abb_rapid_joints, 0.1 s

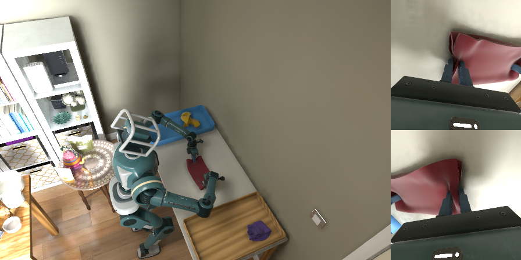R joints 81 34 -105 90 -86 55 51, 474 -95 778, -1 31 -95, 3 -95 -31, 16. L joints 65 43 -84 95 -98 66 51, 466 138 778, 2 -31 -95, 3 -95 31, 15. Torso joints 355. Base. Camera -39 -993 2451, 28 62 -73, 93 -36 4
T_ROB_R: MoveAbsJ [80.8,34.4,-105.4,90.1,-86.0,54.8,50.6], vmax, fine, tool0;
T_ROB_R: g_MoveTo 16.0;
T_ROB_L: MoveAbsJ [64.9,43.0,-83.6,94.9,-98.0,66.1,51.1], vmax, fine, tool0;
T_ROB_L: g_MoveTo 14.8;
Set_torso [355.2];
Set_base [0.0,0.0,0.0];

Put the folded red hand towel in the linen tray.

T_ROB_R: MoveAbsJ [79.1,35.5,-104.1,90.0,-84.3,52.8,48.0], vmax, fine, tool0;
T_ROB_R: g_MoveTo 10.0;
T_ROB_L: MoveAbsJ [63.4,43.8,-82.4,94.2,-95.5,63.9,48.3], vmax, fine, tool0;
T_ROB_L: g_MoveTo 9.9;
